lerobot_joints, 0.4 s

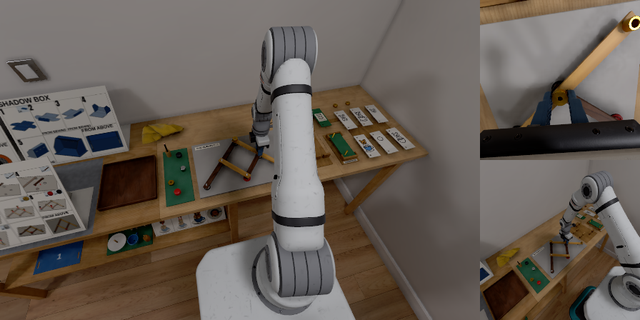R joints 11 48 105 -2 27 83, 575 -101 53, -1 -2 -100, -100 3 1, 24. Torso joints 580. Base. Head -14 53. Camera -4 132 803, 58 -14 -80, -24 -97 0
{"j1.pos": 10.6, "j2.pos": 48.1, "j3.pos": 104.7, "j4.pos": -2.2, "j5.pos": 27.5, "j6.pos": 83.2, "grip.pos": 22, "t1.pos": 579.7, "forward.pos": 0.0, "left.pos": 0.0, "turn_left.pos": 0.0, "pan.pos": -13.9, "tilt.pos": 53.0}

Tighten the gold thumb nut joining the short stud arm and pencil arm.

{"j1.pos": 10.7, "j2.pos": 48.1, "j3.pos": 104.8, "j4.pos": -2.0, "j5.pos": 27.2, "j6.pos": 120.2, "grip.pos": 17, "t1.pos": 579.7, "forward.pos": 0.0, "left.pos": 0.0, "turn_left.pos": 0.0, "pan.pos": -13.9, "tilt.pos": 53.0}
